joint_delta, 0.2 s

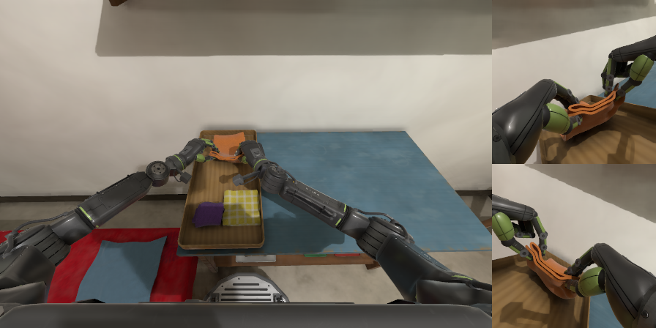R joints 35 22 -62 94 -19 -37 76, 567 26 879, 50 38 -78, 78 18 59, 2, tips 15 34 126, 26 49 125, 8 52 126, -11 43 56, -22 42 51. L joints 34 44 -56 89 120 -3 -50, 574 126 878, 41 -56 -72, -73 27 -63, 5, tips 15 -37 124, 24 -57 125, 6 -57 125, -10 -43 56, -22 -41 51. Torso joints 449. Base. Head 0 51. Camera 99 2 1411, 62 0 -78, 0 -100 0

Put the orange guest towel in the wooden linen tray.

R474500498504450506524498t502527490i495489496m497488493r500500500l501499501 L435482567506502481444495t502482493i498510496m500509496r500500500l500500500 B500500500 E500499
